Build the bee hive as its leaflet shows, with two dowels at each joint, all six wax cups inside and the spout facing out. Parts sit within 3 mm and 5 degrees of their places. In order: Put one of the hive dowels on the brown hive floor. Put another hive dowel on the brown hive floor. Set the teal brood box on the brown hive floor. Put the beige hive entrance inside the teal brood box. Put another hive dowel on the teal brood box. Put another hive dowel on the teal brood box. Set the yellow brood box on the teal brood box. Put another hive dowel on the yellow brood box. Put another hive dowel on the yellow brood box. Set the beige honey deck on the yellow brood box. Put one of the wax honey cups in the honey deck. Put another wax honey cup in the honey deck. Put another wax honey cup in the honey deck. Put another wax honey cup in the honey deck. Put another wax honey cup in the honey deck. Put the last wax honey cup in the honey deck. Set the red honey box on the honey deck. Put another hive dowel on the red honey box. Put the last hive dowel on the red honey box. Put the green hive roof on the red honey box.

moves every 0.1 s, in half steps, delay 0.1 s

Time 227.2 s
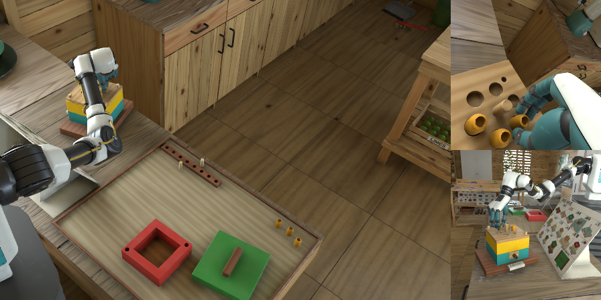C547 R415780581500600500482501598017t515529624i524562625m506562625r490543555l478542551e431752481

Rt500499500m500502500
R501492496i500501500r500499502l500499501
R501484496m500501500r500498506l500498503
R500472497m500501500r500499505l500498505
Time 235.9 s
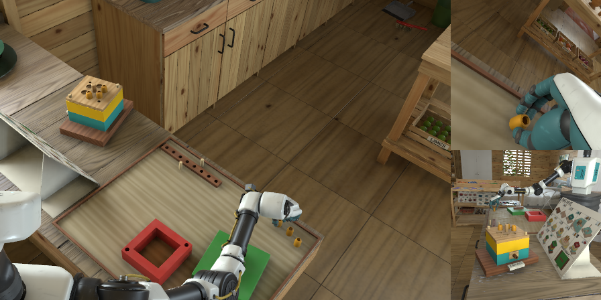C547 R574810464500600499566501575015t515532624i524562625m506562625r490540564l479539558e517763376

R496422496500498500500t501509498m500494498r500500497l501500498
R496402494500496500500l500500498
R496390494500492500500t501508498i499496499m500495499r500500497l500500498
R494384494500488500500t501510497i499495499m500495498l500500498
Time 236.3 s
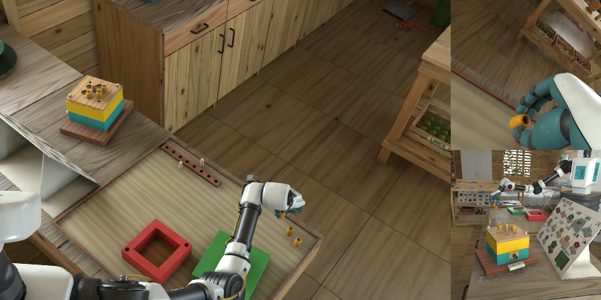C547 R574796463500600500565500576015t515532624i524561625m506562625r490540561l479539555e521760374

R494386498500486500500t501511497r500501497l500501498
R492398498500488500500l500501498
R488406497500490500500r500501498l500501498
R486432495
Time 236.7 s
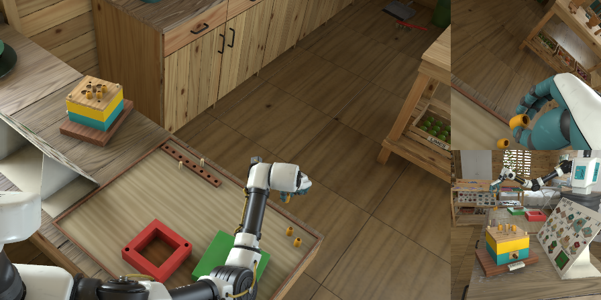C547 R573774463500600500559500581015t515532624i524562625m506562625r490541558l479540553e527753375

R492464496
Rr499501499l500501499
hold
hold
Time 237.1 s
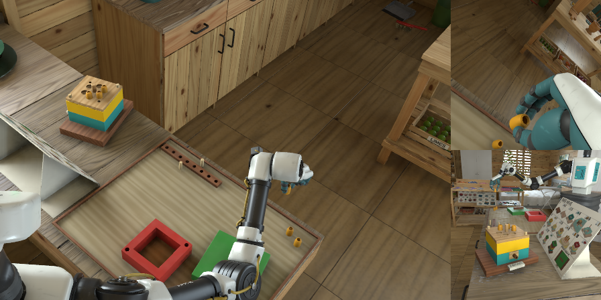C547 R572765463500600500557500582015t515532624i524562625m506562625r490542556l478541551e528751376

B500500501
B503504509
B508511523
B513519539
R487496507498498500500 B517525553
